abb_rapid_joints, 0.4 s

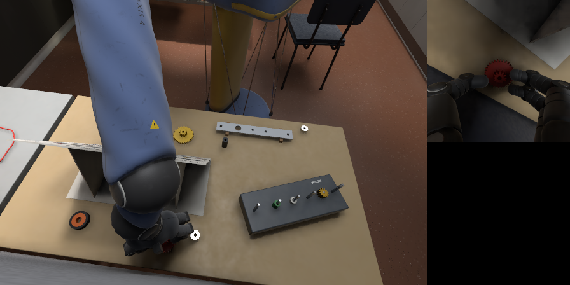R joints 10 106 -57 76 -46 25 17, 327 -1057 851, 0 0 -100, 50 87 0, 36, tips 0 -30 159, 15 29 160, -15 28 160. Torso joints 721. Base. Camera 465 -1059 1472, -29 45 -85, 80 59 4
MoveAbsJ [9.7,106.1,-57.1,76.2,-46.4,25.2,16.9], vmax, fine, tool0;
g_MoveTo 36.2;
Set_thumb [0.0,-30.3,158.5];
Set_index [15.2,28.6,160.1];
Set_middle [-15.2,28.3,160.4];
Set_torso [720.7];
Set_base [0.0,0.0,0.0];

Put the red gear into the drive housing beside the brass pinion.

MoveAbsJ [9.7,105.5,-57.4,76.0,-45.9,24.8,17.0], vmax, fine, tool0;
g_MoveTo 35.7;
Set_thumb [0.0,-30.2,158.6];
Set_index [15.2,28.2,160.0];
Set_middle [-15.2,28.1,160.3];
